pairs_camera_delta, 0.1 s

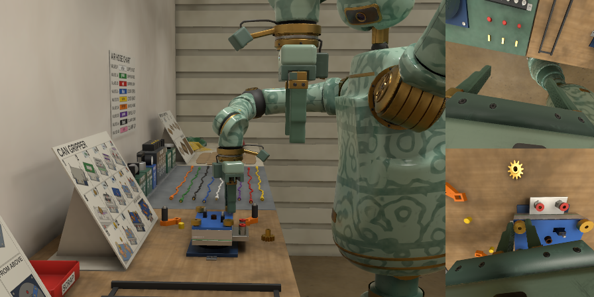R 19 148 1248, 0 99 12, 17 12 -98, 22. L 106 -26 722, -1 99 12, 8 -12 99, 110. Base. Camera 384, 0 -99 -12

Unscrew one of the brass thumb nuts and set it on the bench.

R: position x=-2 y=-2 z=-1 rotation rx=+0.1 ry=-26.4 rz=-2.5 grip=-22 | L: position x=+0 y=+0 z=+0 | base forward=+0 left=+0 turn_left=+0.0
